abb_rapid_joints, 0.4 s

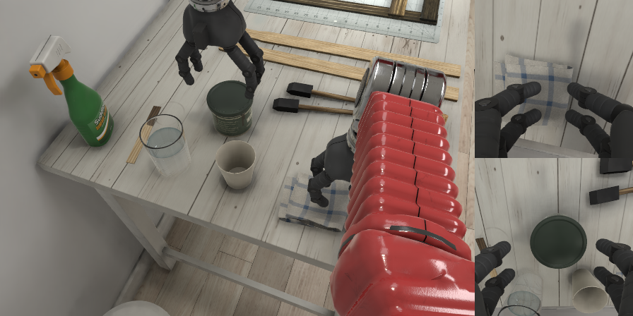R joints 103 11 -106 29 -74 88 17, 727 -217 123, 0 0 -100, -100 0 0, 97, tips 18 -57 147, 18 56 147, -18 57 147, -18 -57 147. L joints 104 0 -107 88 -89 72 -84, 482 -104 41, 10 -2 -100, -98 -15 -9, 29, tips 18 22 147, 18 -23 147, -18 -23 147, -18 22 147. Torso joints 331. Camera 495 198 561, 27 -50 -82, -93 -37 -8
T_ROB_R: MoveAbsJ [103.5,11.0,-106.3,28.7,-74.0,88.1,16.5], vmax, fine, tool0;
T_ROB_R: g_MoveTo 97.0;
T_ROB_R: Set_thumb [18.4,-56.8,147.1];
T_ROB_R: Set_index [18.4,56.2,147.0];
T_ROB_R: Set_middle [-18.4,57.0,147.0];
T_ROB_R: Set_ring [-18.4,-56.9,147.0];
T_ROB_L: MoveAbsJ [103.8,-0.3,-106.8,87.8,-88.5,72.3,-83.8], vmax, fine, tool0;
T_ROB_L: g_MoveTo 28.9;
T_ROB_L: Set_thumb [18.5,22.3,146.8];
T_ROB_L: Set_index [18.4,-22.6,146.6];
T_ROB_L: Set_middle [-18.4,-22.6,146.9];
T_ROB_L: Set_ring [-18.4,22.1,146.7];
Set_torso [331.2];

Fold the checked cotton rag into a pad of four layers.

T_ROB_R: g_MoveTo 97.5;
T_ROB_R: Set_thumb [18.4,-57.0,147.1];
T_ROB_R: Set_index [18.4,56.6,147.0];
T_ROB_R: Set_middle [-18.4,57.4,147.0];
T_ROB_R: Set_ring [-18.4,-57.3,146.9];
T_ROB_L: MoveAbsJ [104.3,-0.4,-107.3,89.7,-89.1,72.9,-86.5], vmax, fine, tool0;
T_ROB_L: Set_thumb [18.5,22.1,146.8];
T_ROB_L: Set_index [18.4,-22.7,146.6];
T_ROB_L: Set_middle [-18.4,-22.7,146.8];
T_ROB_L: Set_ring [-18.4,22.9,146.7];
